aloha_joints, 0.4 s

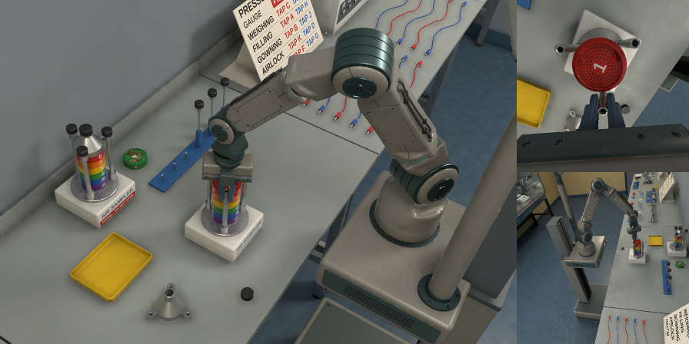R joints -58 30 -39 121 30 39 57, 440 179 199, 0 -1 -100, -86 -51 1, 11. Torso joints 614. Base. Camera -51 996 1249, 32 -63 -71, -85 -52 8
[-1.004, 0.531, -0.682, 2.115, 0.530, 0.674, 0.996, 0.10, 0.614, 0.000, 0.000, 0.000]

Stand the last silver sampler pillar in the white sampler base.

[-0.993, 0.542, -0.669, 2.117, 0.543, 0.661, 0.986, 0.00, 0.614, 0.000, 0.000, 0.000]
